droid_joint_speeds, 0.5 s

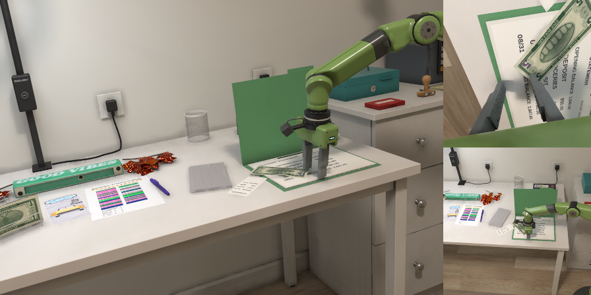R joints 14 83 34 -28 72 -36, 571 -172 15, 2 -13 -99, 10 -99 13, 47. Camera 1174 762 439, -34 -89 -29, -92 38 -10

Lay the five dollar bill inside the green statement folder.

[-0.02, -0.04, 0.08, 0.02, -0.04, 0.03, 0.55]
